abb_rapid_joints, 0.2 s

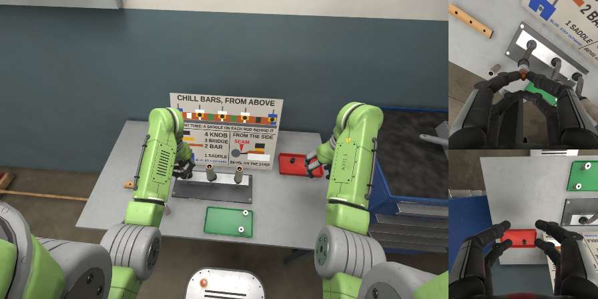R joints 13 -23 90 43 125 142 21, 473 -287 1024, 0 0 -100, -1 100 0, 40, tips 18 -28 147, 18 28 147, -18 28 146, -18 -28 146. L joints -1 -30 88 47 131 133 -107, 462 193 980, 0 0 -100, 51 -86 -1, 7, tips 19 12 145, 18 -12 144, -18 -5 142, -18 5 142. Torso joints 806. Base. Head 5 55. Camera 104 6 1642, 57 5 -82, 9 -100 0
T_ROB_R: MoveAbsJ [12.9,-23.4,90.2,43.5,124.6,142.0,21.1], vmax, fine, tool0;
T_ROB_R: g_MoveTo 40.1;
T_ROB_R: Set_thumb [18.4,-28.2,146.7];
T_ROB_R: Set_index [18.4,27.9,146.6];
T_ROB_R: Set_middle [-18.4,27.7,146.3];
T_ROB_R: Set_ring [-18.4,-28.4,146.2];
T_ROB_L: MoveAbsJ [-0.8,-30.2,88.5,46.6,131.0,132.7,-107.4], vmax, fine, tool0;
T_ROB_L: g_MoveTo 7.3;
T_ROB_L: Set_thumb [18.8,11.6,144.5];
T_ROB_L: Set_index [18.4,-11.7,144.5];
T_ROB_L: Set_middle [-18.4,-4.5,142.4];
T_ROB_L: Set_ring [-18.4,5.3,142.4];
Set_torso [806.1];
Set_base [0.0,0.0,0.0];
Set_head [4.9,54.9];

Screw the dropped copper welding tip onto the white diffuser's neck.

T_ROB_R: MoveAbsJ [12.9,-23.4,90.1,43.4,124.6,142.0,21.1], vmax, fine, tool0;
T_ROB_R: Set_thumb [18.4,-28.3,146.7];
T_ROB_R: Set_index [18.4,28.0,146.5];
T_ROB_R: Set_middle [-18.4,27.8,146.2];
T_ROB_R: Set_ring [-18.4,-28.5,146.2];
T_ROB_L: MoveAbsJ [-0.4,-30.9,89.9,45.1,131.8,131.5,-116.6], vmax, fine, tool0;
T_ROB_L: g_MoveTo 0.0;
T_ROB_L: Set_thumb [18.5,-9.5,133.3];
T_ROB_L: Set_index [20.4,20.4,125.4];
T_ROB_L: Set_middle [-18.4,20.6,126.9];
T_ROB_L: Set_ring [-18.4,-20.0,126.9];
Set_base [0.1,0.0,0.0];
Set_head [5.0,54.9];
